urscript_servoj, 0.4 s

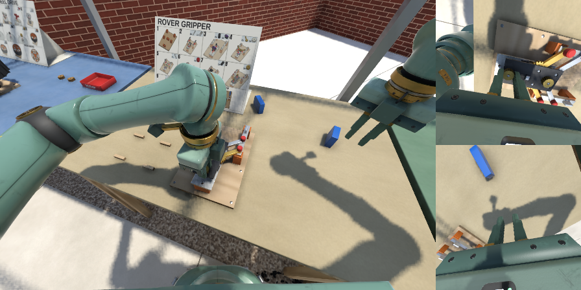R joints 130 72 -106 120 -117 116 -122, 423 -340 151, 0 0 -100, -76 -65 0, 19. L joints 88 17 -74 118 135 -136 -142, 382 26 87, 0 0 -100, 93 -37 0, 21. Torso joints 244. Base. Camera 183 -2 431, 62 -1 -78, -2 -100 0
servoj([2.2627, 1.2622, -1.8568, 2.0938, -2.0347, 2.0252, -2.1329]) # right
rq_move(211) # right
servoj([1.5352, 0.2919, -1.2862, 2.0615, 2.3482, -2.3703, -2.4857]) # left
rq_move(206) # left
set_torso([0.244])
set_base([0.000, 0.000, 0.0000])

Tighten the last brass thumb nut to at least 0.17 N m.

servoj([1.5346, 0.2914, -1.2871, 2.0624, 2.3474, -2.3695, -2.4847]) # left
rq_move(171) # left
set_base([0.000, 0.000, 0.0003])
